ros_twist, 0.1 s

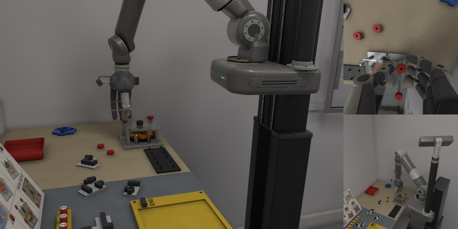R 479 -193 98, 0 1 -100, 16 -99 -1, 33, tips 0 -29 176, 30 26 178, 0 27 179, -30 26 178. Base. Camera 500 1081 467, -16 -95 -28, -99 16 2

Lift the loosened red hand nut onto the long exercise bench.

twist: {linear: {x: 0.000, y: 0.000, z: 0.000}, angular: {x: -0.02, y: -0.01, z: -2.13}}
gripper: {position: 0.032}
thumb: {thumb_x: 0.000, thumb_y: 0.000, thumb_z: 0.000}
index: {index_x: 0.000, index_y: 0.000, index_z: 0.000}
middle: {middle_x: 0.000, middle_y: 0.000, middle_z: 0.000}
ring: {ring_x: 0.000, ring_y: 0.000, ring_z: 0.000}
cmd_vel: {linear: {x: 0.000, y: 0.000}, angular: {z: 0.00}}
